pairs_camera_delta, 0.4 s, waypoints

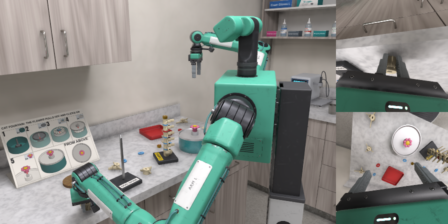R 166 -220 1664, 3 96 28, -32 27 -91, 110. L -308 369 1106, -14 74 66, -93 12 -34, 22. Base. Camera 679, -3 -96 -28

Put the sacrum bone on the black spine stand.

R: position x=+0 y=+0 z=+0 rotation rx=+0.0 ry=+0.0 rz=+0.1 | L: position x=-3 y=-152 z=-47 grip=-8 | base forward=+0 left=+0 turn_left=+0.0
